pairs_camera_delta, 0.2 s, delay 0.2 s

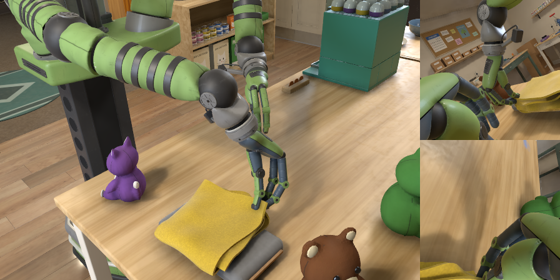R 106 125 810, 0 99 11, 92 -4 38, 4, tips 14 27 146, 23 46 144, 6 46 144. L 123 -28 977, 11 99 -3, -5 3 100, 39, tips 15 -14 146, 23 -68 144, 6 -68 144. Camera 613, -6 -85 -53

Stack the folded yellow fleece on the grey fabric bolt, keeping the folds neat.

R: position x=+0 y=-3 z=+0 grip=-4 thumb thumb_x=+2 thumb_y=+15 thumb_z=-1 index index_x=-2 index_y=-9 index_z=-5 middle middle_x=+0 middle_y=-5 middle_z=-3 | L: position x=+0 y=+0 z=+0 grip=-1 thumb thumb_x=+0 thumb_y=+0 thumb_z=+0 index index_x=+0 index_y=+0 index_z=+0 middle middle_x=+0 middle_y=-1 middle_z=+0
